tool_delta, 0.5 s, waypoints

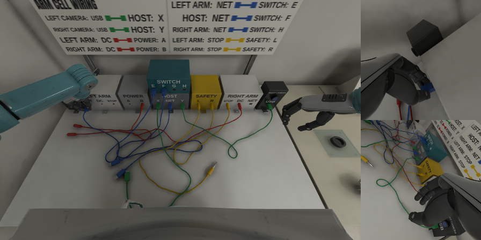R 359 373 245, 0 100 0, -77 0 64, 28, tips 16 25 124, 24 68 125, 7 69 125. L -426 491 408, -2 99 13, 100 1 5, 9, tips 12 -31 124, 25 -54 126, 9 -57 126. Base. Head 0 55. Camera 547, 0 82 57, 100 0 0

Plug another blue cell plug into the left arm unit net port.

R499500500500500500499t500500500i500500500m500500500 L504504500514501502491t509473490i496512495m497514493 B500500500
